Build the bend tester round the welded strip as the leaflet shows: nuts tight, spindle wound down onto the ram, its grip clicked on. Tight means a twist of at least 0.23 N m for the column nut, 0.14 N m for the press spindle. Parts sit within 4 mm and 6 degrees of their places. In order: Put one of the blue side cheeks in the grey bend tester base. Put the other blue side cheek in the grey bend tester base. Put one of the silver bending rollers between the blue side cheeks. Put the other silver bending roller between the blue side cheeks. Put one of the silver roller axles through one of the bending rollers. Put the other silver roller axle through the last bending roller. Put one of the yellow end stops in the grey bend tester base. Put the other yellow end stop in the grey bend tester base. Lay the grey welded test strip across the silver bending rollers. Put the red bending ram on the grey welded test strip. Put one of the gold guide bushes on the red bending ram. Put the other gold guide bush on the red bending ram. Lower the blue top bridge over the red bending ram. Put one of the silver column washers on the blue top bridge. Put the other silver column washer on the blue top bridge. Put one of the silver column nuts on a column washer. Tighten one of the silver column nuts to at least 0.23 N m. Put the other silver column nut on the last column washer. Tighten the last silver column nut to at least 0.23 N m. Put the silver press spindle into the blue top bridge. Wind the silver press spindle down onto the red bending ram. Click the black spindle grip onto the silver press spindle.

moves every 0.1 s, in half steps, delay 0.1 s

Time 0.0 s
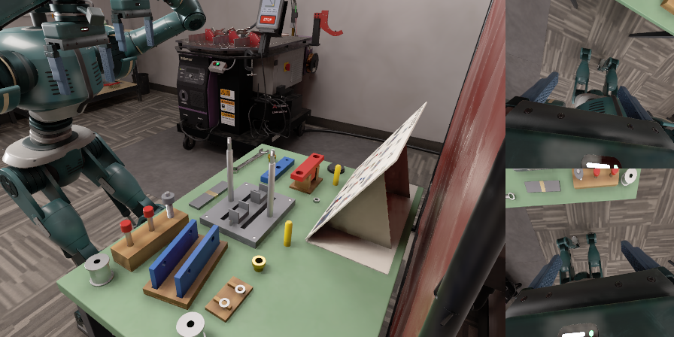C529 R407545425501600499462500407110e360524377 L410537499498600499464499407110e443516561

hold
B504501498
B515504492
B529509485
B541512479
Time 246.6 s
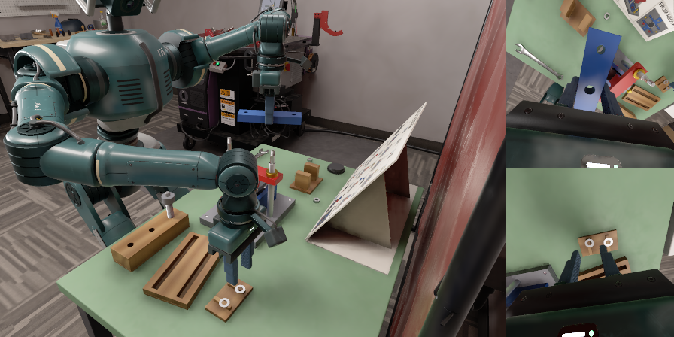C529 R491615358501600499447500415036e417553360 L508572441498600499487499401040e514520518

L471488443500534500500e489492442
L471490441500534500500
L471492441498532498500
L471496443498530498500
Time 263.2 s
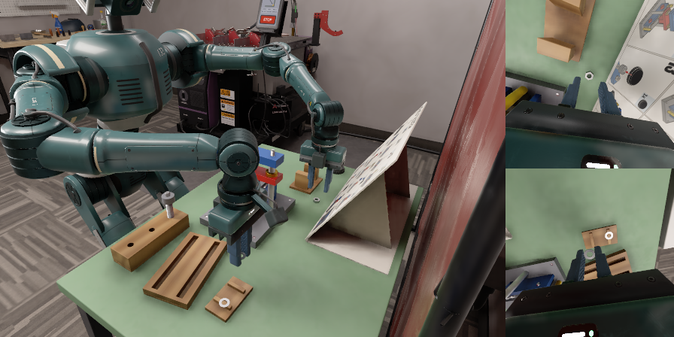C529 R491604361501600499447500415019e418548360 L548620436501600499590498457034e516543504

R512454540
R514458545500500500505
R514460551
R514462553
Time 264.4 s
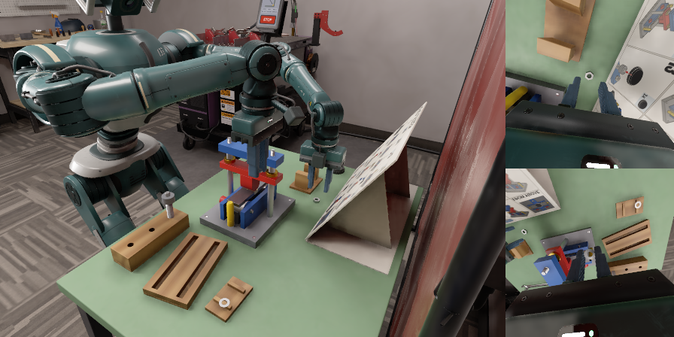C529 R500577395501600499447500415019e432535371 L548619436501600499590498457034e516543504

R516470553
R519476555
R521488557
R523498557
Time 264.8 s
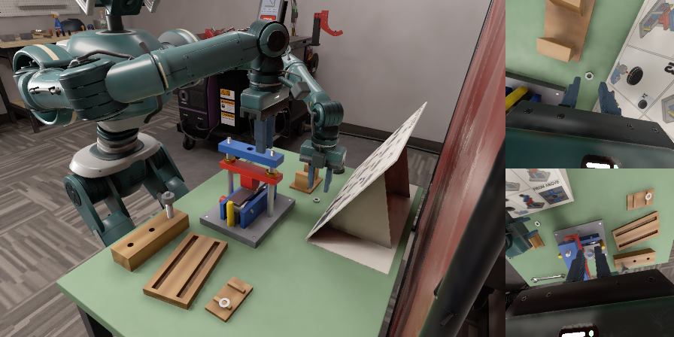C529 R504571407501600499447500415019e438532379 L548619436501600499590498457034e516543504

R520512543
R513522527e513502515
R507524512
R502520504
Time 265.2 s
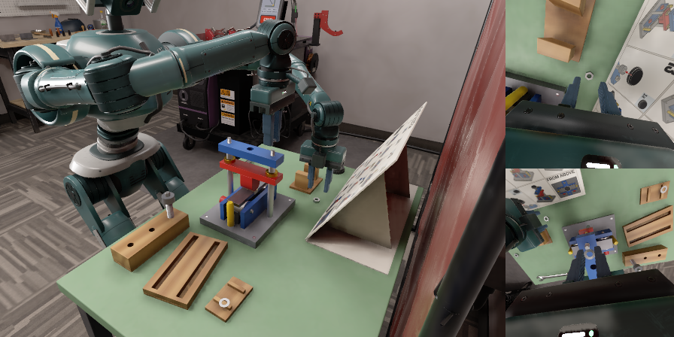C529 R508574415501600499447500415019e442533383 L548619436501600498590498457034e516543504

R500514502
R500508502
hold
R500502500
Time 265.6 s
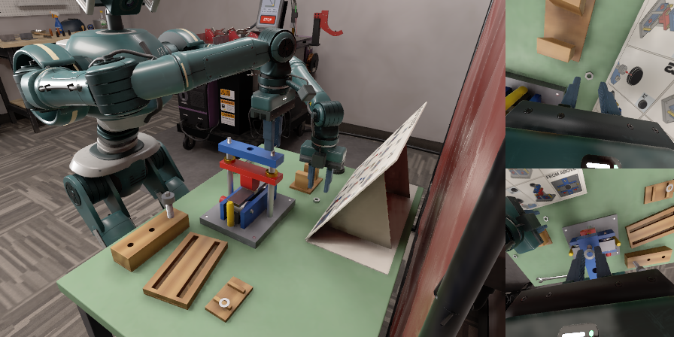C529 R508576416501600499447500415019e442534383 L548620436501600499590498457034e516543504

hold
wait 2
R502502500
R502506498
R502508498
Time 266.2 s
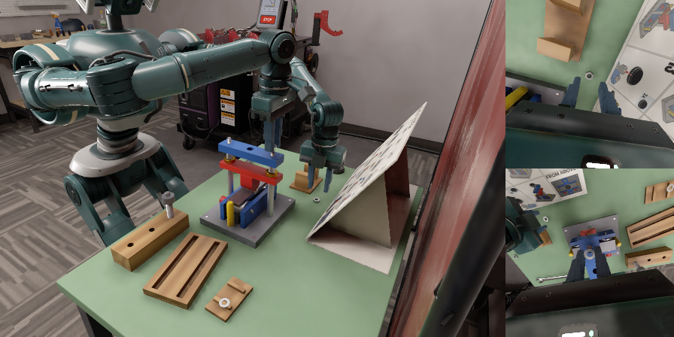C529 R508577416501600499447500415019e442534383 L548619436501600498590498457034e516543504

R500506498
R500504500
hold
hold
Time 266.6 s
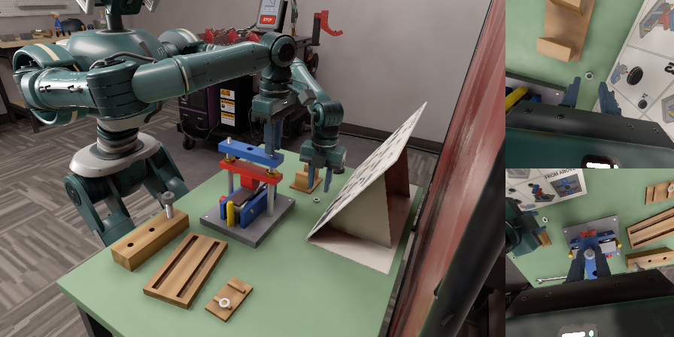C529 R508578415501600499447500415019e442535383 L548619436501600498590498457034e516543504

R500502500
hold
R500500500
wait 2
R500500500
R500502500
R500504500
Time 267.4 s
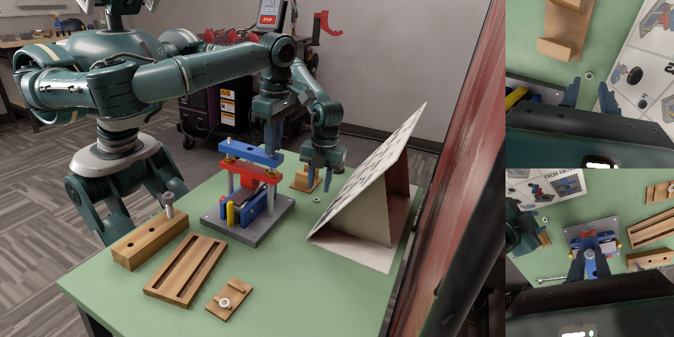C529 R508578415501600499447500415019e442535383 L548619436501600498590498457034e516543504

R500506500
R500506500
R500506500
R500506500
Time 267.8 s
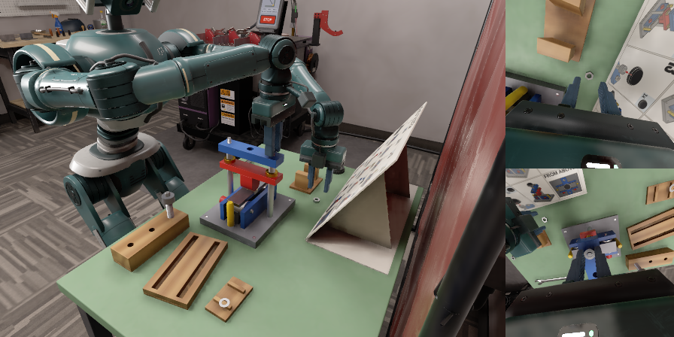C529 R508580415501600499447500415019e442535383 L548619436501600498590498457034e516543504

hold
R500504500
hold
hold
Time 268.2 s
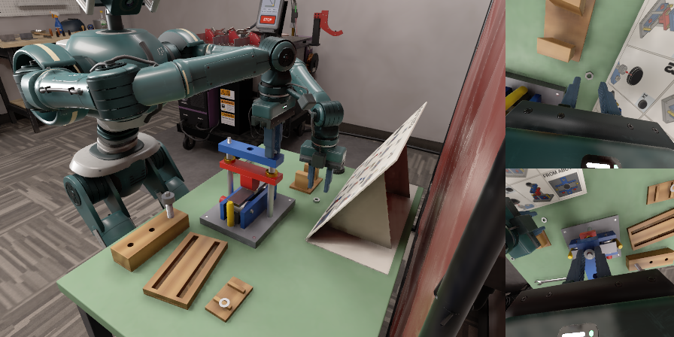C529 R508581415501600499447500415019e442536382 L548619436501600498590498457034e516543504

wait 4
R500502500500500500515
R500502500500500500511
hold
hold
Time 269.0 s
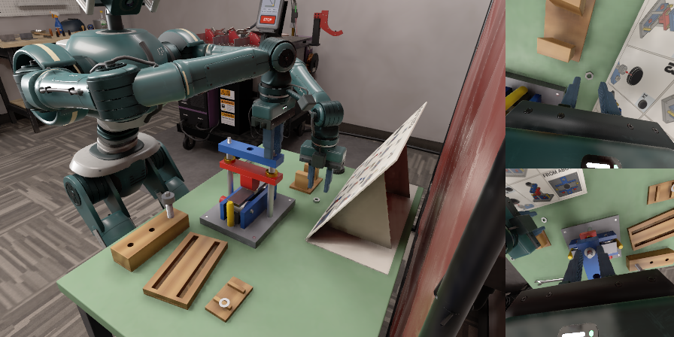C529 R508581415501600499447500415030e442536382 L548619436501600498590498457034e516543504

hold
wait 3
R500490498
R498478498
R498468496
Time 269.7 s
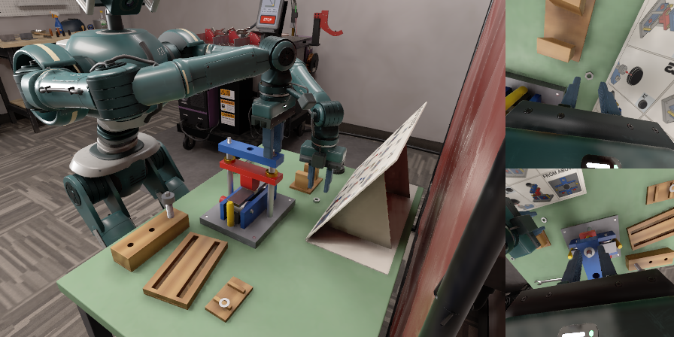C529 R508579415501600499447500415030e442535383 L548620436501600499590498457034e516543504

R495468488
R489486468
R482506447
R477516437
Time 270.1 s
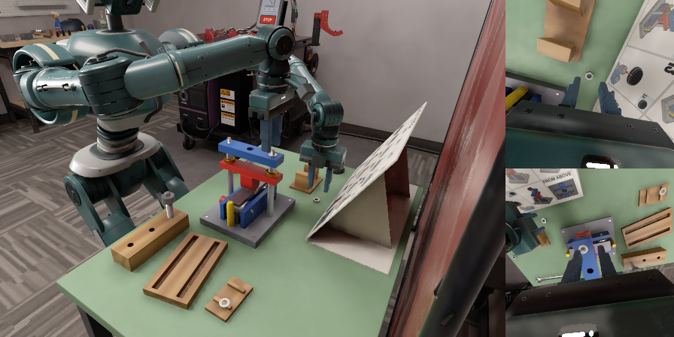C529 R506575408501600499447500415030e439534379 L548619436501600498590498457034e516543504

R477518437
R477518439
R477518437
R477518435
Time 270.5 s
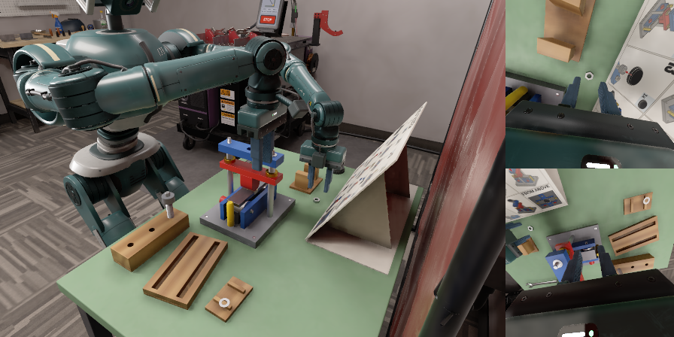C529 R500579394501600499447500415030e431536370 L548619436501600498590498457034e516543504

R477518437
R475520437
R475518439
R477518437
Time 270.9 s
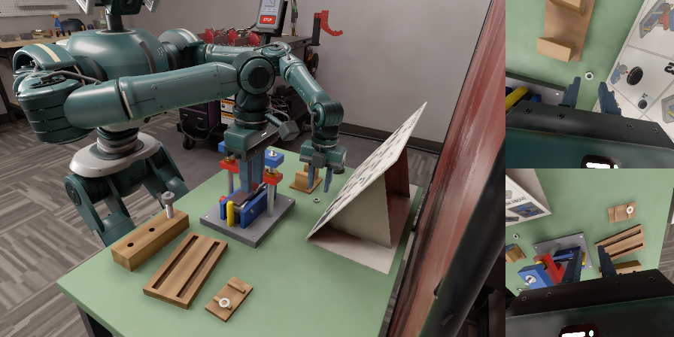C529 R495583380501600499447500415030e423539364 L548619436501600498590498457034e516543504

R477518437
R477518437
R477518439
R478524445
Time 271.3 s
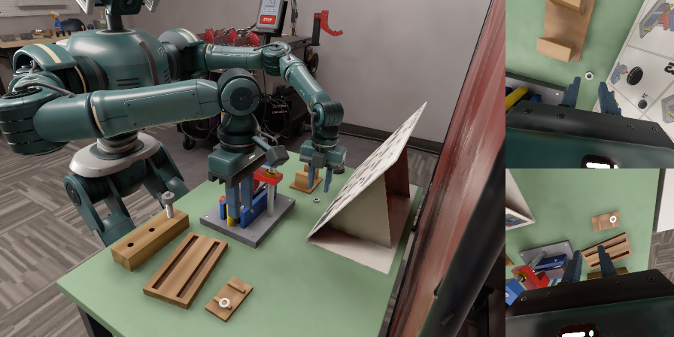C529 R490588366501600499447500415030e417541360 L548619436501600498590498457034e516543504

R480530449
R484540455
R488546464
R491554472
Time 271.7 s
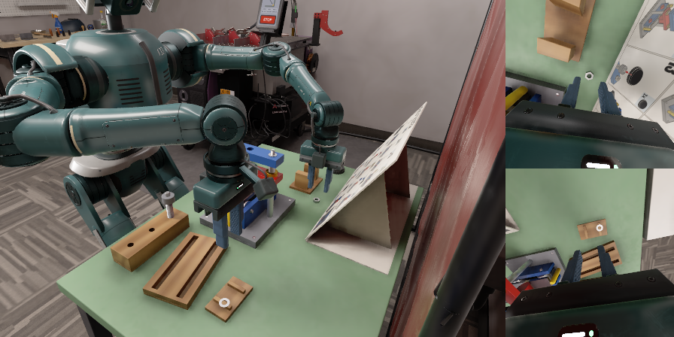C529 R486595357501600499447500415030e413544358 L548619436501600498590498457034e516543504

R491562476
R491566478
R493566480
R495566486
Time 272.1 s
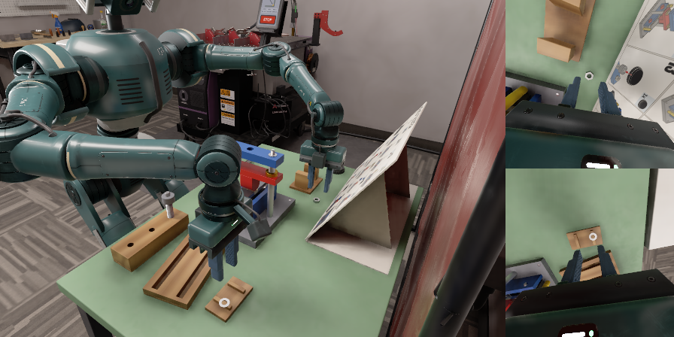C529 R484610351501600499447500415030e411551357 L548619436501600498590498457034e516543504

R498564492
R500556496
R500548500
R500534500
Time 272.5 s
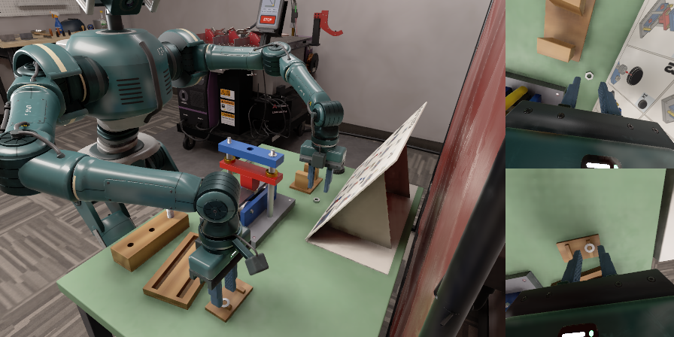C529 R484623350501600499447500415030e412557358 L548619436501600498590498457034e516543504

R498522500
R500514500
R500508500
R500504500
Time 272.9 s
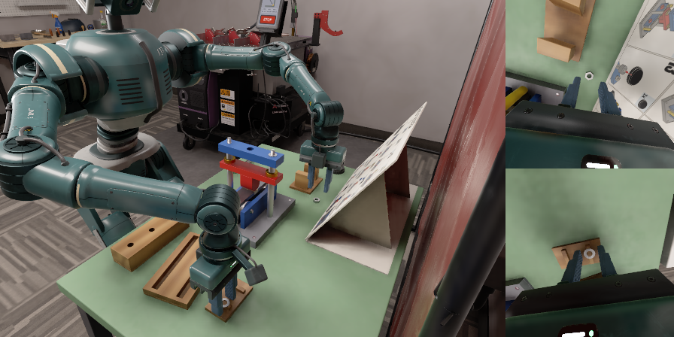C529 R484627350501600499447500415030e412559358 L548619436501600498590498457034e516543504

hold
hold
R500500500500500500495
hold
R500500500500500500495
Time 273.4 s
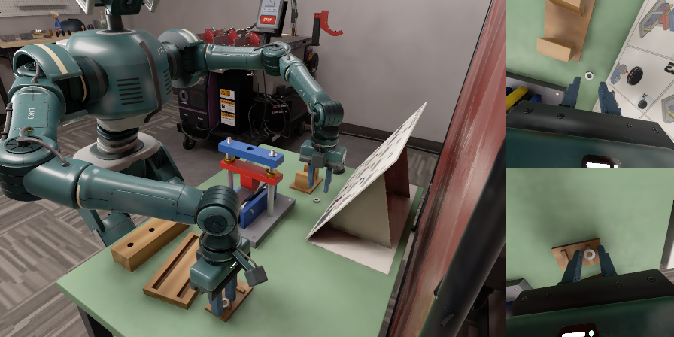C529 R484627350501600499447500415025e412559358 L548619436501600498590498457034e516543504

hold
R500500500500500500495
hold
R500500500500500500495
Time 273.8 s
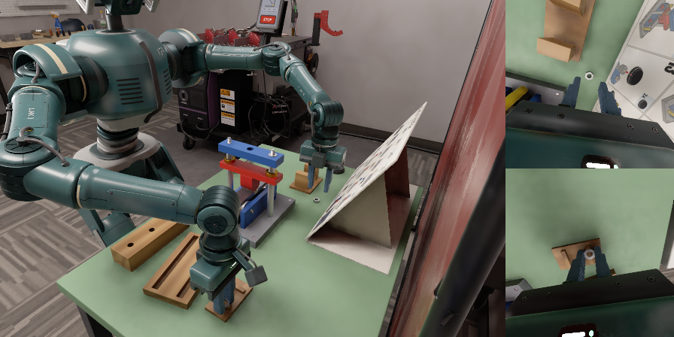C529 R484627350501600499447500415018e412559358 L548619436501600498590498457034e516543504

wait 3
R500490502
R500478502
R500464502
R498454504
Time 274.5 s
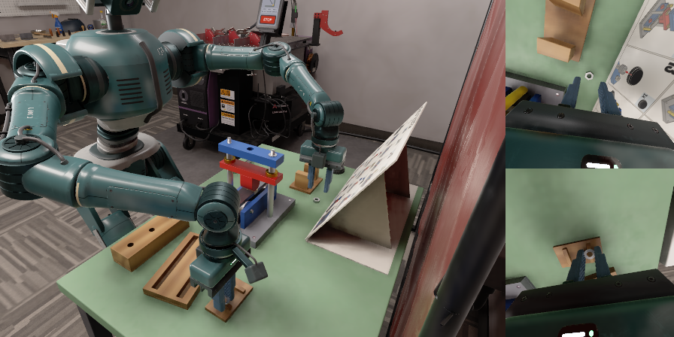C529 R484624351501600499447500415018e411557358 L548619436501600498590498457034e516543504

R498444506
R498440508
R499440512
R497444516
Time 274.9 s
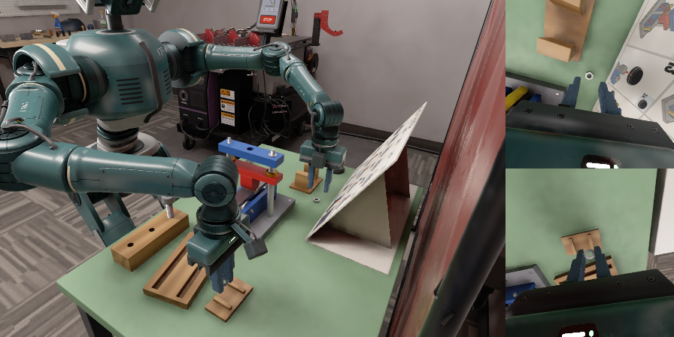C529 R484611352501600499447500415018e410551356 L548619436501600498590498457034e516543504

R497448524
R497452532
R496460540e498476498 Le500502500
R496466548
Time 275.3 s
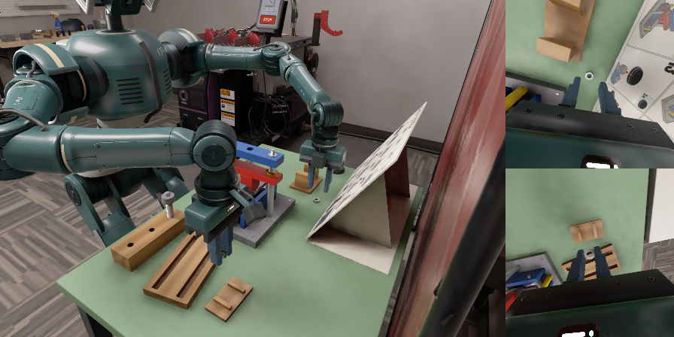C529 R483600358502600499447500415018e409546356 L548620436501600499590498457034e516543504

R496470554
R497472558
R497472560
R497472558
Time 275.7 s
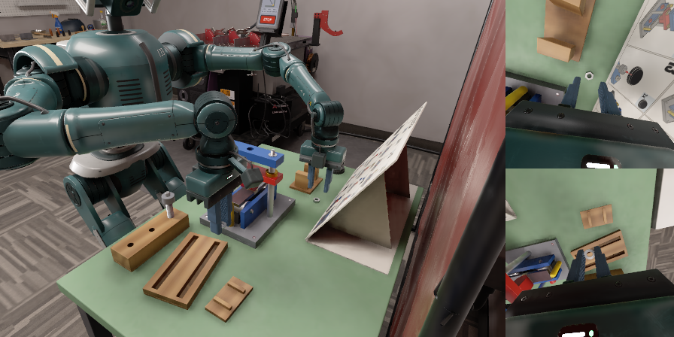C529 R482593370501600499447500415018e410543356 L548619436501600498590498457034e516543504

R495472560
R495474558
R497474560
R497472560
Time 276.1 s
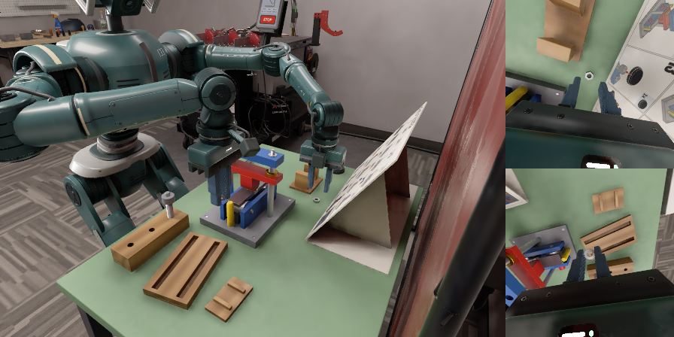C529 R481587384501600499447500415018e412541358 L548619436501600499590498457034e516543504

R497472558
R497472558
R497472558
R497472560
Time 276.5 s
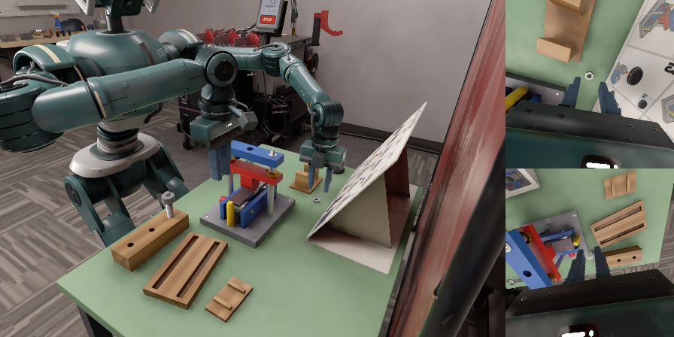C529 R480581397501600499447500415018e417537361 L548620436501600499590498457034e516543504

R495472560
R495472558
R497472558
R499474558e525476523
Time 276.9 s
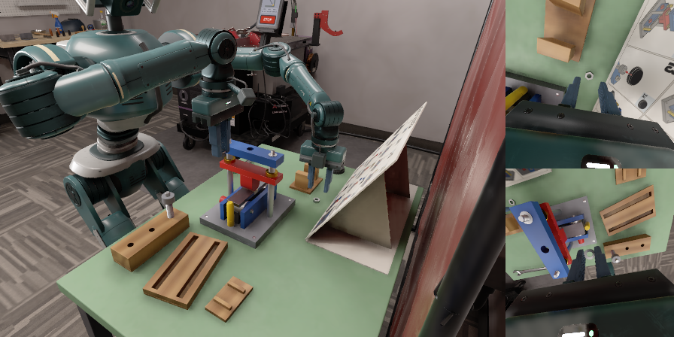C529 R479574410501600499447500415018e423534365 L548619436501600499590498457034e516543504

R501480560
R505488560
R511496560
R513504557
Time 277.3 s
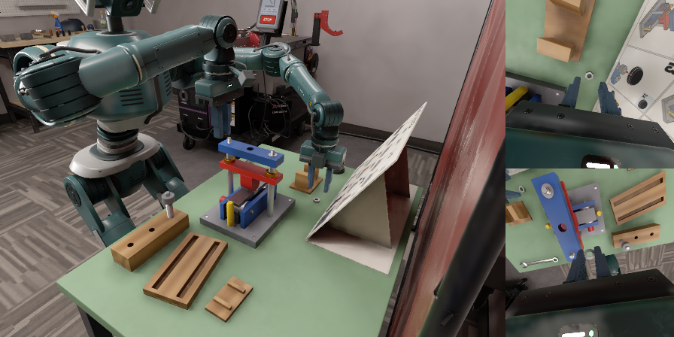C529 R480571424501600499447500415018e430530371 L548619436501600499590498457034e516543504

R510516544
R507526526
R505526512
R502520504
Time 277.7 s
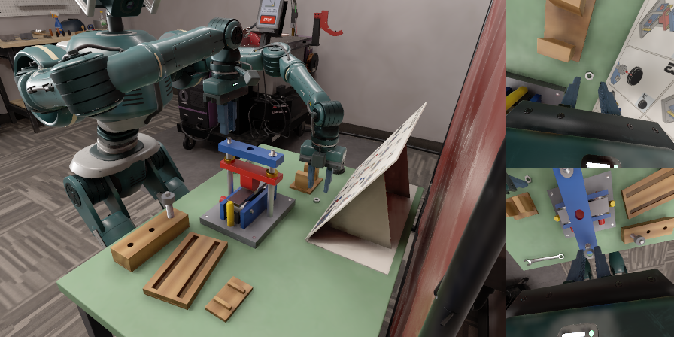C529 R482575432501600499447500415018e434532375 L548619436501600499590498457034e516543504

R500514502
R500508500
hold
hold
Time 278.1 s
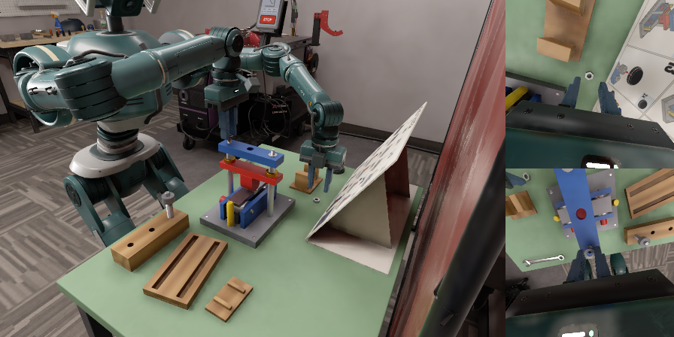C529 R482577432501600499447500415018e435533375 L548619436501600498590498457034e516543504

hold
R500502500
hold
R500504498
R500506498
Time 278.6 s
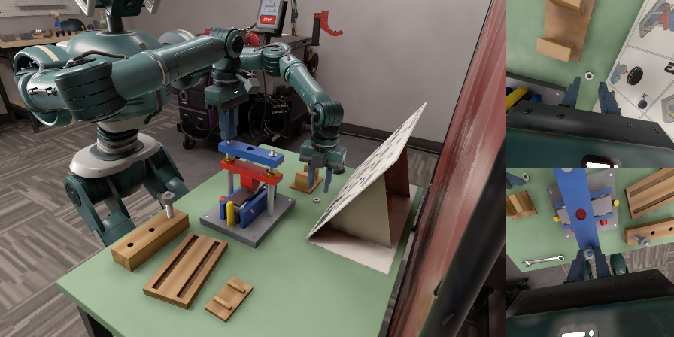C529 R482578432501600499447500415018e435533375 L548619436501600498590498457034e516543504

R500506498
R500506500
R500508500
R500508500
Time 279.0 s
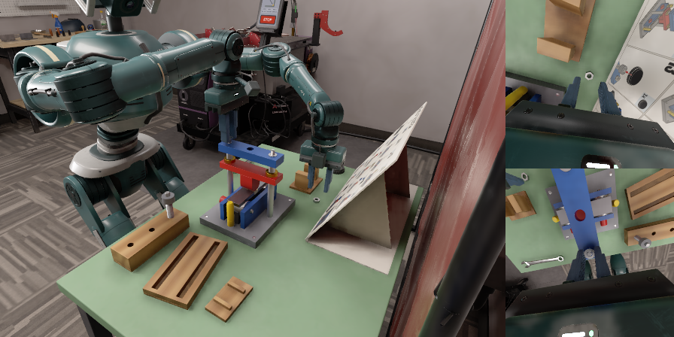C529 R482579432501600499447500415018e434534374 L548619436501600498590498457034e516543504

R500506500
R500504500
R500504500
R500504500
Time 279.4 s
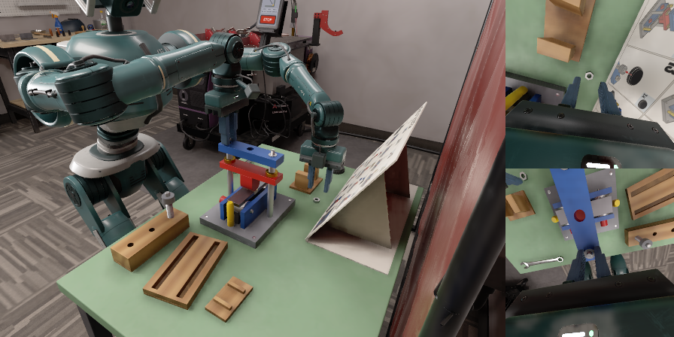C529 R482580432501600499447500415018e435534374 L548619436501600498590498457034e516543504

hold
hold
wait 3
R500500500500500500514
R500500500500500500512
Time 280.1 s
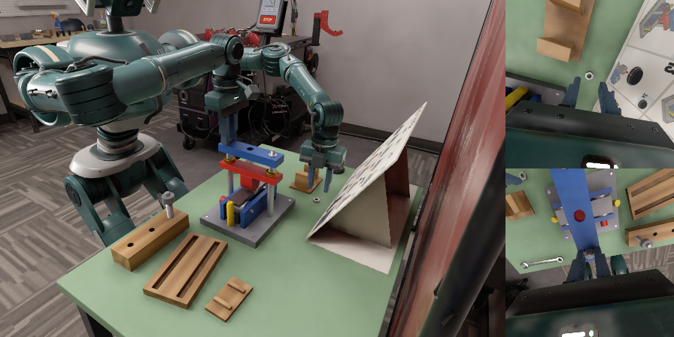C529 R482581432501600499447500415020e435535374 L548619436501600498590498457034e516543504

hold
hold
hold
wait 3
R500490500 L500504500
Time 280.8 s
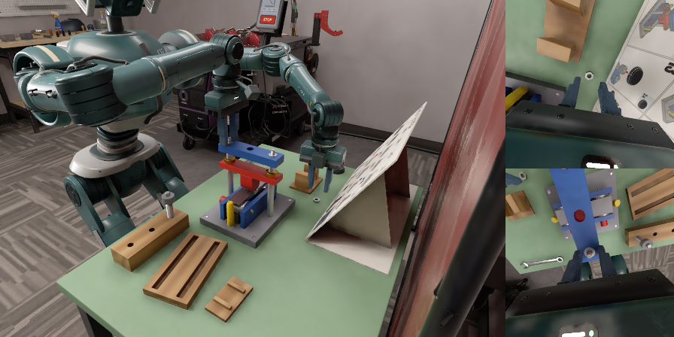C529 R482581432501600499447500415030e435535374 L548619436501600498590498457034e516543504

R500480500 L500508500500500500503
R498470498500498500500 L500512500
R492468494500494500503 L500516500500500500495
R475480483500486500500 L498520500
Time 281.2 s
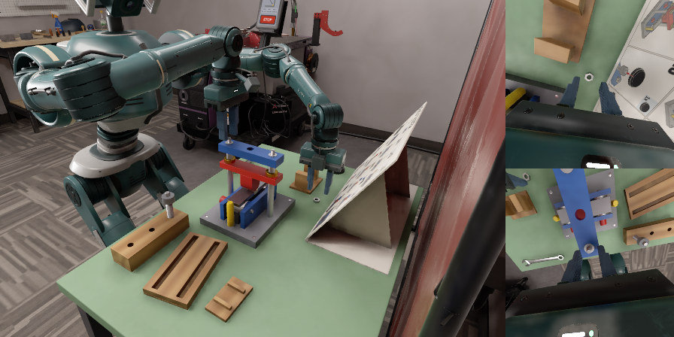C529 R481575431501600499448500414033e434532374 L548622436501600499590499457035e516545504

R461494472500476500503 L498524500500498500494
R452504466500470500500 L498524498
R448508466500470502503 L498524498
R450508466500470502500e452506464 L500520500
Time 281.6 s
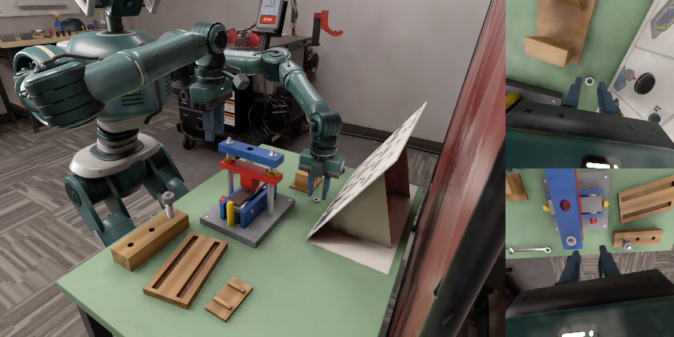C529 R471575424501600499467500406039e425534366 L547627436501600499591499458029e516548503

R450506464500468500503 L500516500
R450506464500468500500 L500512500
R450508464500470502503 L500508500500498500503
R452514466500470502500
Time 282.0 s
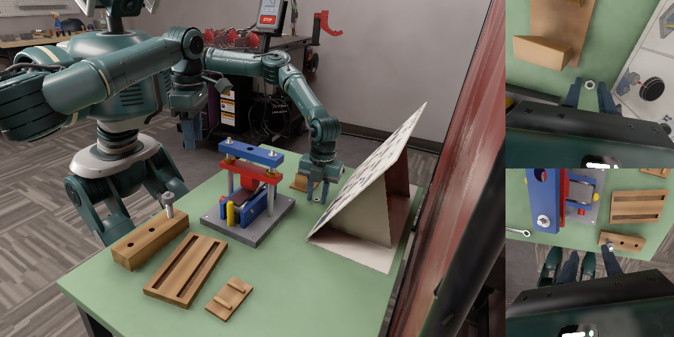C529 R460577416502600500491500400045e414536359 L548630436501600499591499459032e516549502

R457520470500470500500 L500502500500500500496
R463528474500470500500
R469538479500470502503
R475548483498470500500
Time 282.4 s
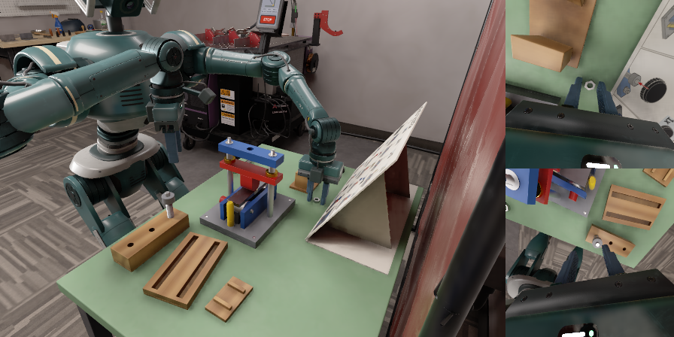C529 R451583410501600501515500401048e404542354 L548630436501600498591499459028e516549502

R481552485500472500500
R483546489500474500500
R486540491500478500500
R490530494500486500500
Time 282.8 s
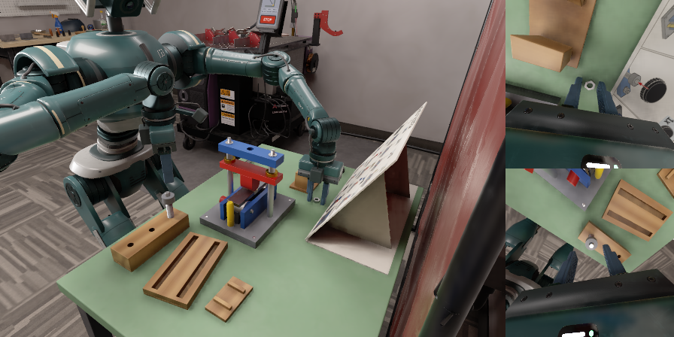C529 R447593406502600501534500406048e398548352 L548630436501600499591499459028e516549502

R494520496500492500505e490502498
R496512498500494500500
R498506498
R500504498500498500497
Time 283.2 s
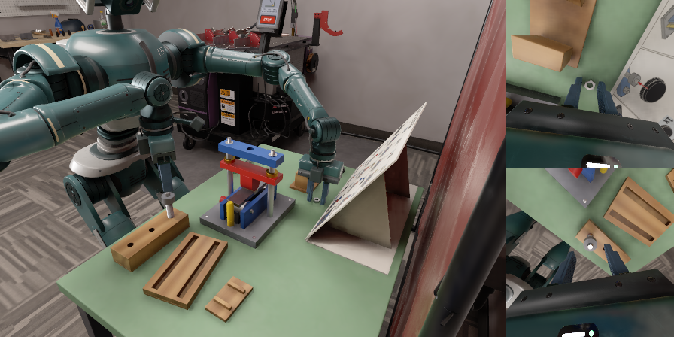C529 R446596406501600501539500408053e396548352 L548630436501600499591499459028e516549502

hold
hold
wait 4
L500500502500500500472
hold
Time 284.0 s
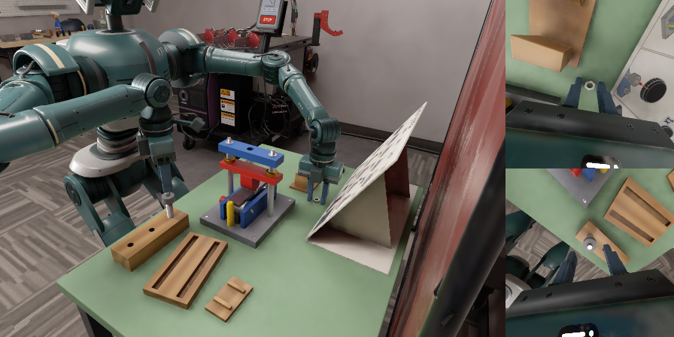C529 R446597406501600501539500408050e396548352 L548630436501600499591499459024e516549502

hold
hold
hold
hold
L500490500500498500500
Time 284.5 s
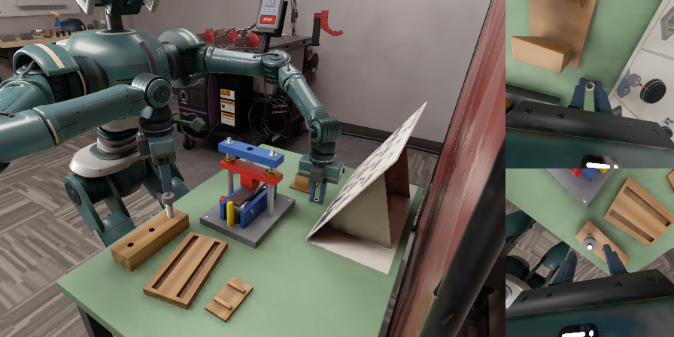C529 R446597406501600501539500408050e396548352 L548630436501600499591499459016e516549502

L500480500500496500500
L500466500500494500500
L498454500500492500500
L498442498500490500500
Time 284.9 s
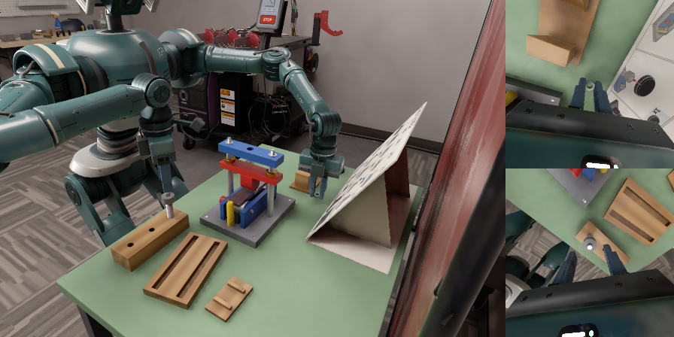C529 R446597406501600501539500408050e396548352 L548623436501600498593498463016e516545504

L496436500500490502500
L496434500500488502500
L496438498500486500500
L494446496500482500500
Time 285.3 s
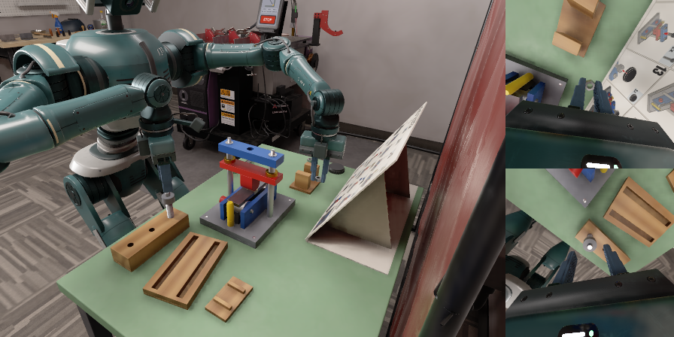C529 R446597406501600501539500408050e396548352 L547609437501600498596498472016e517538506

L492452496500478500500
L490460494500474500500
L488464493500470500500e494472494
L483468489500466500500
